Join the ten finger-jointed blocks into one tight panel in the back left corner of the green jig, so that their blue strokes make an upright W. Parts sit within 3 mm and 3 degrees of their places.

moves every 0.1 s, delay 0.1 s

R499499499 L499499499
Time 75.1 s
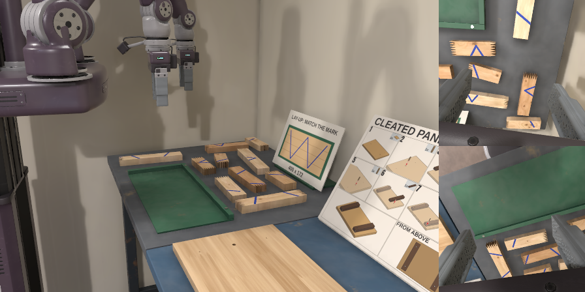C517 R462550518500600500477500597094e440431493 L473555611500600500476500597094e438441587

B504501502
B514505506
B527511511
B539516517
B548520521
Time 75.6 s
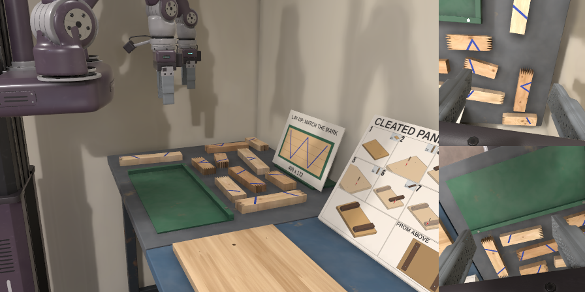C517 R469549525500600501474499597094e450431501 L477554619500600500473500596094e444441595

B554522523
B555522524
B553521523
R497499497 B547519520
B537515516
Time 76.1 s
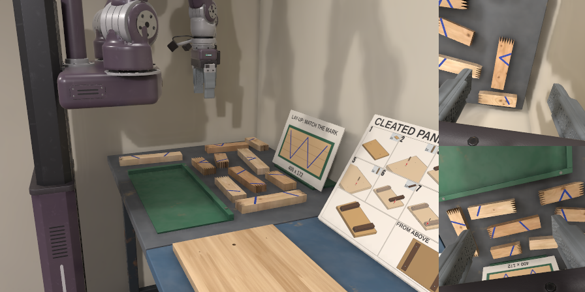C517 R494550551499600500466500594094e474431523 L494555645499600500465500594094e461441617

B525510511
B512504505
hold
hold
hold
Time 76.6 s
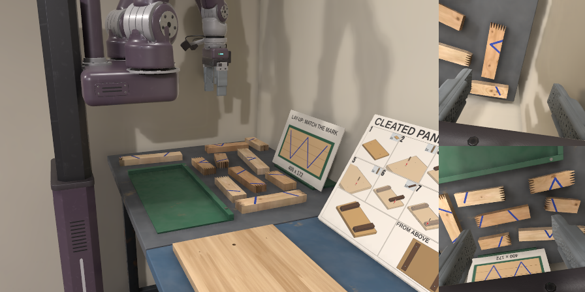C517 R498550556500600500464500593094e479431529 L496554650500600500463500593094e464441622

hold
hold
hold
hold
hold
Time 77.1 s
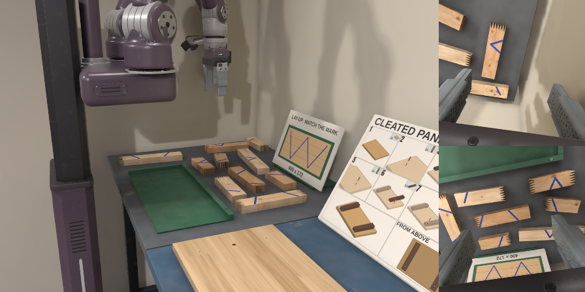C517 R498550557500600500464500593094e480431529 L496555651499600500463500593094e465441622

R503500495500498500500 L502503498500496500500
R512501491500495500500 L509510499500489500497
R529506482500488500500 L523524501500476500500
R545512473500482500500 L534538502500463500476
R556518466500478500500 L543548502500454500500
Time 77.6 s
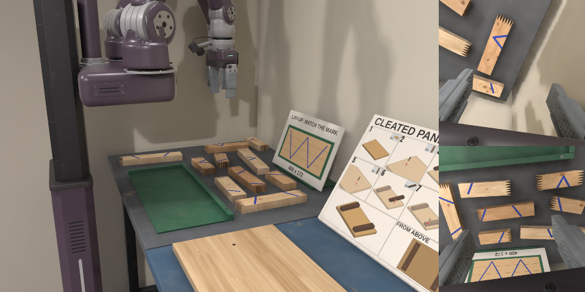C517 R509552550499600500449499586094e488433527 L504565652499600499435500576067e473451626

R561522462500475499500 L547552502501449499491
R561523460499474498500 L547553502501447499500
R559523461499475498500 L545552501501448499500
R555522463499476499500 L543549501501451498500
R550519467499479499500 L539544502501456498500
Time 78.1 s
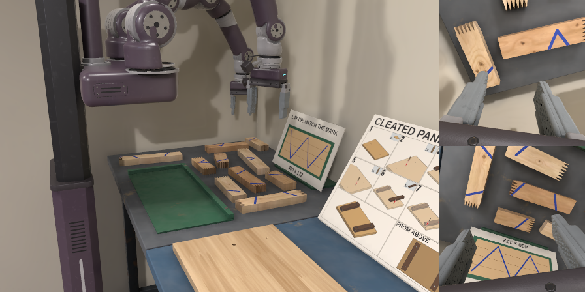C517 R541565531498600501416498555094e512446519 L529593653498600499400498492058e491482629

R535513476499485498500 L527530502501469498500
R519507486499492498500 L515516500501483498500
R506502494 L505505500
hold
R499499500 L499499500500500499500
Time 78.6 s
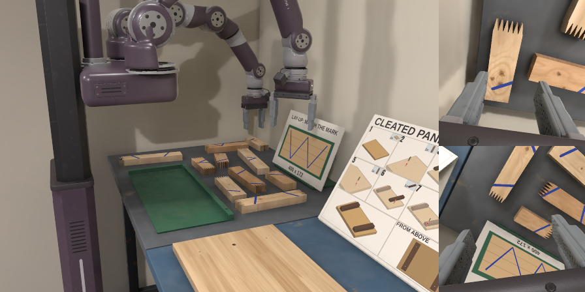C517 R552569524500600500409500542094e518451515 L537602653500600500408500462058e494495628

hold
L501500500
R500499499500499500500 L503503500
R499499499 L506507500
L509517500
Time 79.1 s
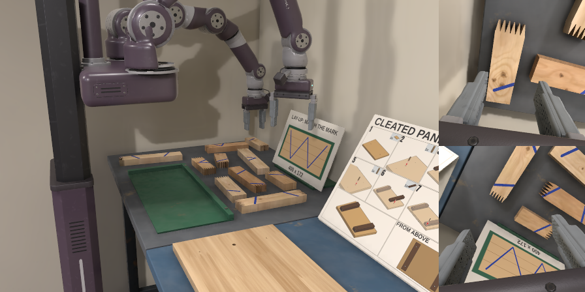C517 R552569524500600500409500542094e518451515 L539604653500600500408500462058e495498628

L509528500
L505534500
L502533500
L500522499
L499512499500500499460
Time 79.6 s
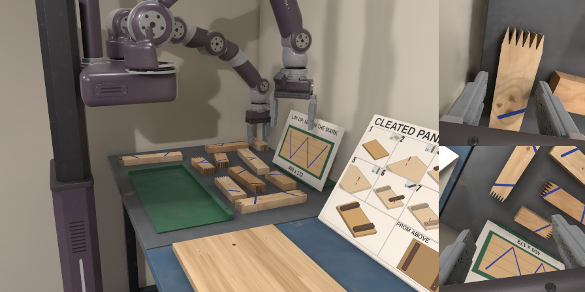C517 R552569525500600500409500542094e518451515 L541619654499600500408499462058e494518626

L499504499500500499460
L498501499500500499460
L499500499500500500490
L499499499500500500490
L499495500500500500490
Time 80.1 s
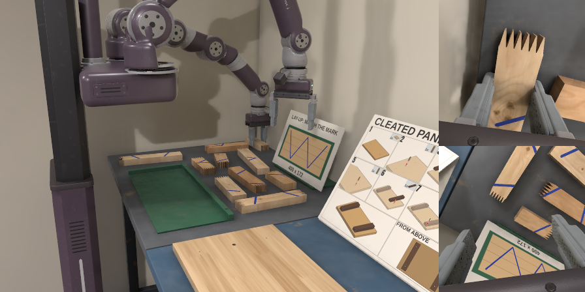C517 R552569524500600500409500542094e518451515 L541620654500600499408500462042e494520626

L499488500
L498474499
L497464496
L492467487
L485477476
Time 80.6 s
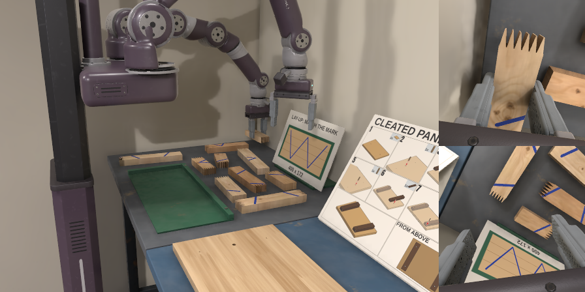C517 R552569524500600500409500542094e518451515 L540609652501600500408500462042e496503627

L477488461
L471495449
L467498443
L465499440
L465499439
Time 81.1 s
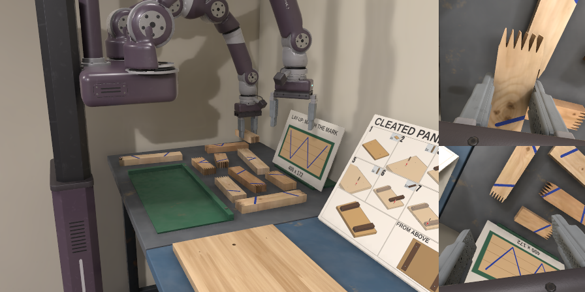C517 R552569524500600500409500542094e518451515 L526606626501600500408501462042e497485614

L466499441
L466500441500501500500
L465500440
L465500439
Re502501500 L466499441e485498452
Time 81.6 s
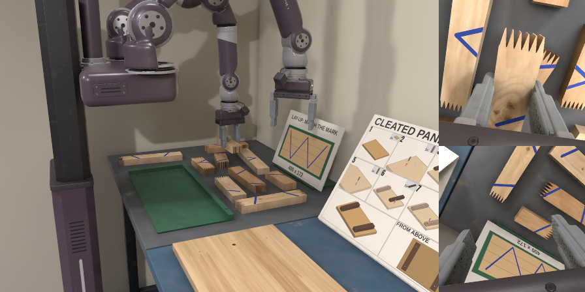C517 R552569524500600500409500542094e518451515 L508606594501600500407501463042e497478593

Re502500500 L469500446e474501454
Re502500500 L473499452e471502460
Re502500500 L482499468499501501500e478501474
L491499482e487501487
L498499493e493501495
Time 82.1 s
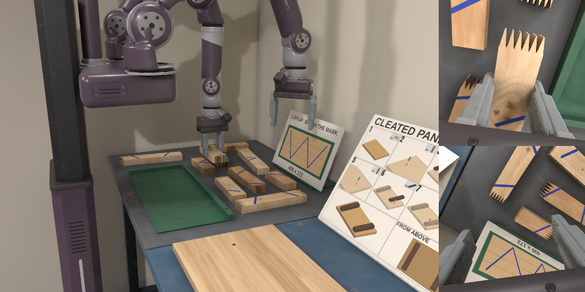C517 R552569524500600500409500542094e519451515 L496606573500600500407500463042e488479575

hold
hold
hold
hold
hold
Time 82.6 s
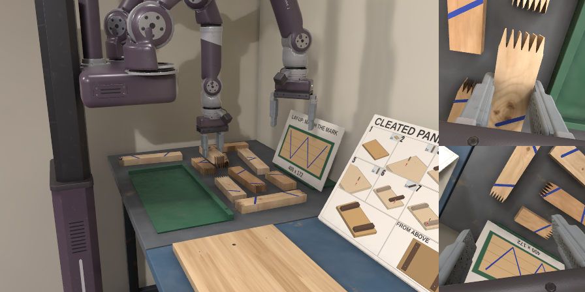C517 R552569524500600500409500542094e519451515 L496606573500600500407500463042e487479575

L498499500
hold
hold
hold
B496500500
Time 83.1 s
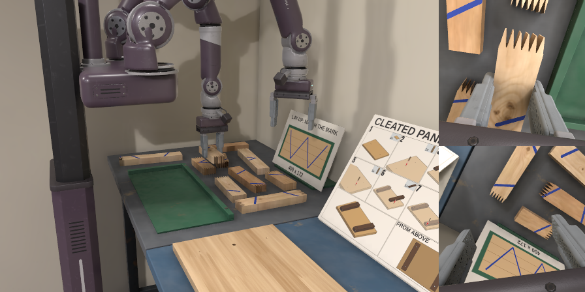C517 R552569524500600500409500542094e519451515 L496606573500600500407500463042e486479575

B484500500
B468500500
L494497499 B455500501
B449500501
B450500501
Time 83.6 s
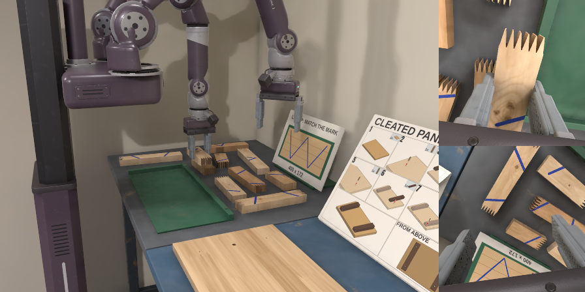C517 R535568518500600500409500541094e502450509 L479605566500600500407500463042e469478568

B459500500
B473500500
hold
hold
hold
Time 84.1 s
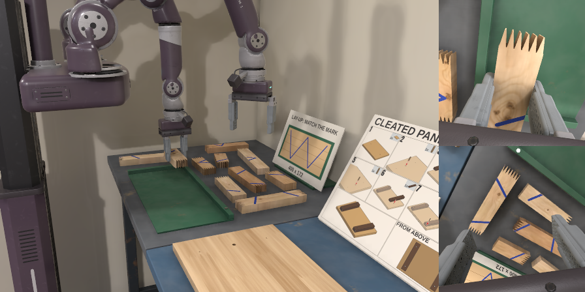C517 R524569514500600500409500541094e491451505 L468605562500600500407500463042e458479564

hold
hold
hold
hold
hold
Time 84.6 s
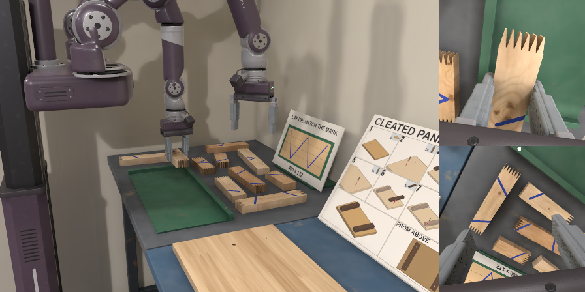C517 R524568514500600500409500541094e491451505 L468605562500600500407500463042e458478564

hold
hold
L498501499
L497505499
L498513499
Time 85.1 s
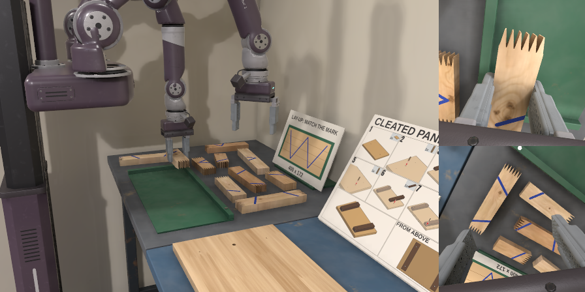C517 R525569514500600500409500541094e491451505 L468607562500600500407500463042e458480564

L499521500
L499525500
L500523500
L500516500
L499508500500500499515
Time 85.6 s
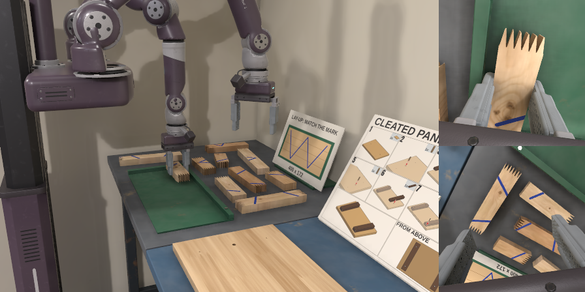C517 R525569514500600500409500541094e491451505 L468619562500600500407500463042e459491564

L499502500500500499505
hold
L500495501
L499488501
L499486500
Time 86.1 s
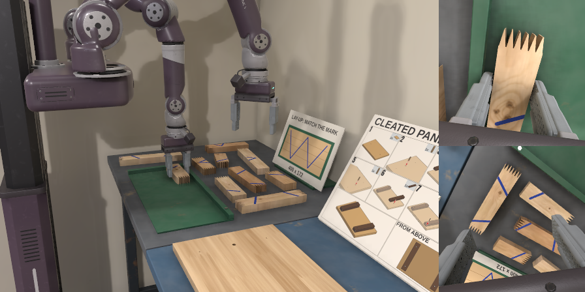C517 R525569514500600500409500541094e491451505 L468617562501600500407500463047e458490564

L498488500
L498493500
hold
L499499501
L499499501500500500462
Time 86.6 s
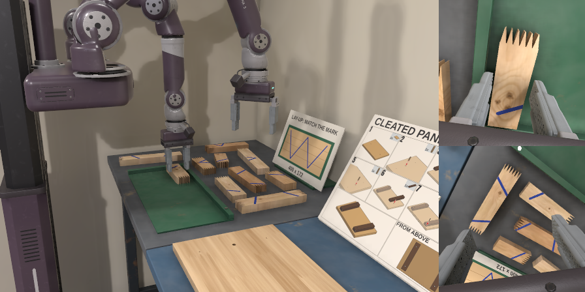C517 R525569514500600500409500541094e491451505 L468614562501600500407500463047e458487564

hold
hold
hold
hold
L498501500
L497503499
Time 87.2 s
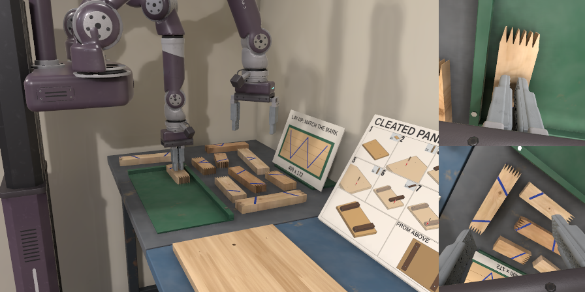C517 R525569514500600500409500541094e491451505 L468614562501600500407500463008e458487564

L497504499
L499504500
L501502501
L503502502
L507502504500500500500
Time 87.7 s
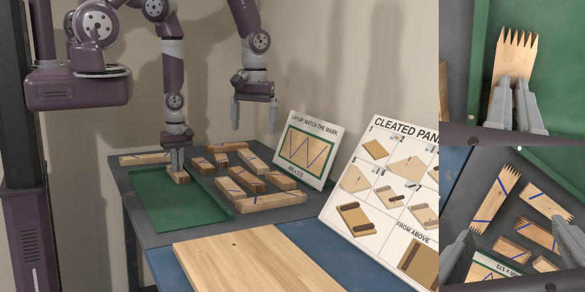C517 R524569514500600500409500541094e491451505 L468615562500600500407500463008e459488564

L508502505
L507502506
L506502507
L503502508
L499502509
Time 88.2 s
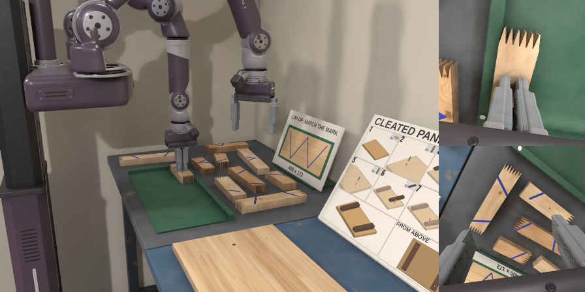C517 R525569514500600500409500541094e491451505 L472615564500600500407500463008e462488566

L497501510
L497501509
hold
hold
hold
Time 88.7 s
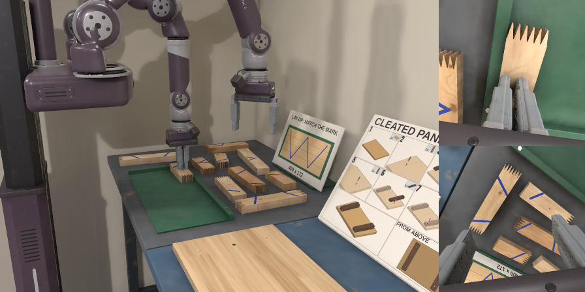C517 R525569514500600500409500541094e491451505 L471615567500600500407500463008e461488569

R497501505500499500500 L498495501
R493503511500497500500 L498487502500502500505
R486510525500492500500 L494473506500507500500
R479516539500487500480 L484464513500514500528
R473521550500484500500e499508520 L470468526500527500500e472469522
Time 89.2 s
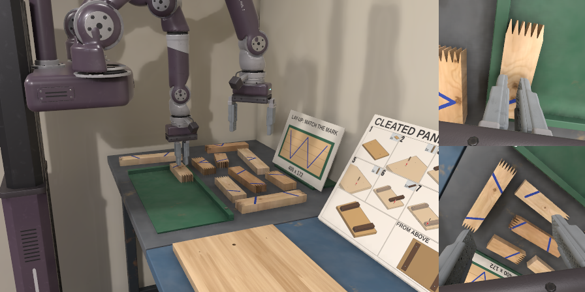C517 R521572521499600500406499534094e491454512 L470607569500600500405500470028e458478571

R470524555501482499473e494519544 L458479538500539500517e461480531
R469525556500482499500e492521546 L452489543501544500500e459490534
R472523554500483500500 L453497542500544501500e471496535
R476521546501485500500 L459501536500540502500
R480518540502487500500 L467499531501535501500
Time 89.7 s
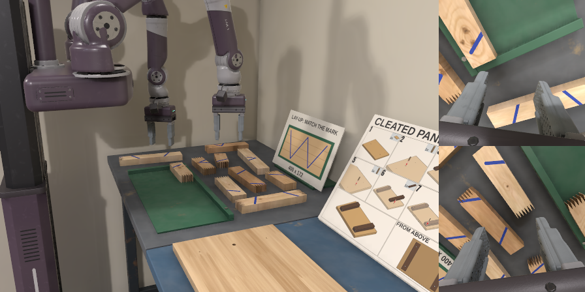C517 R506585549500600498400500503059e485464534 L448599589501600498408501540057e441472589

R480515536502488500500 L470498527501532500500
R478517539501487500500 L472499523502532500500e479500520
R475522548501484500500 L477499521502536501500e491500521
R473524553501483500500 L482500517502536501500e496500519
R474523551501483500500 L491500510501525501500e498500510
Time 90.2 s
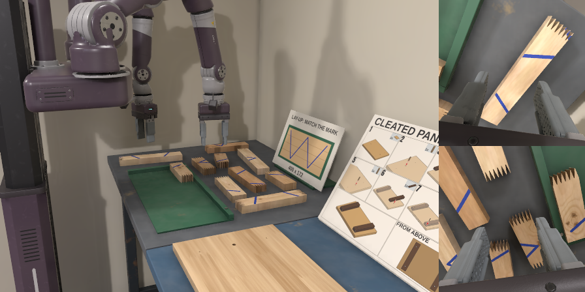C517 R495595572500600499403500477059e476476551 L434599601500600499448501586057e432472601

R478518540501486500500 L497499502501512501500
R487510523501492501500 L499499498501504500500
R494504510
R498501503502499500500
hold
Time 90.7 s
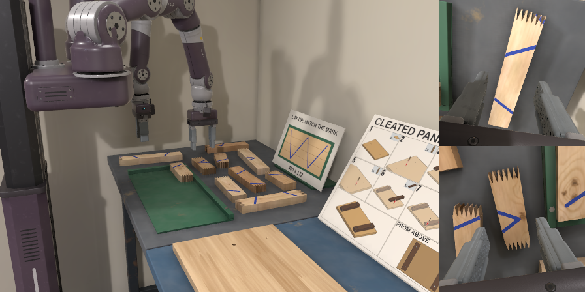C517 R487602587500600499408499461059e471484557 L433599603500600500464501593057e432472602

hold
hold
hold
L500499498
R499498498 L500499497
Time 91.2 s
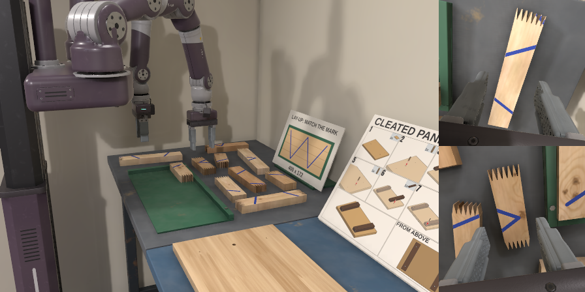C517 R487602587500600500408500461059e471484557 L433599603500600499464501593057e432472602

hold
hold
hold
R500502497
R500507496
R499518495
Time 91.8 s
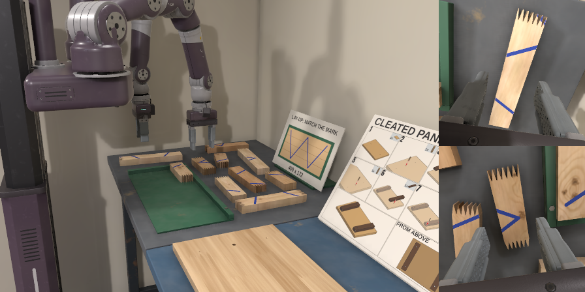C517 R487603587500600500408500461059e471485557 L433599602500600499464501593057e433472602

R499528495
R499533497
R500531498
R499522498
R499511499500500500460
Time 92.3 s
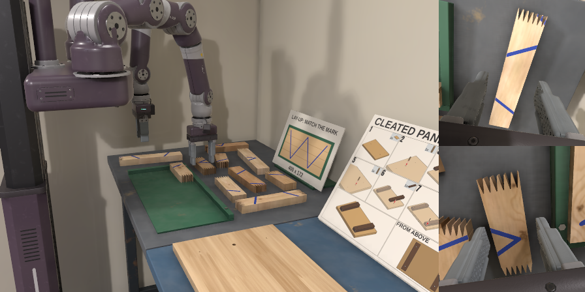C517 R487618585500600499408499461059e472499558 L433599602500600499464501593057e432472602

R499504499500500500460
R499502498501500500460
R500502498500500500490
R500501498500500500490
R500496498500500500490
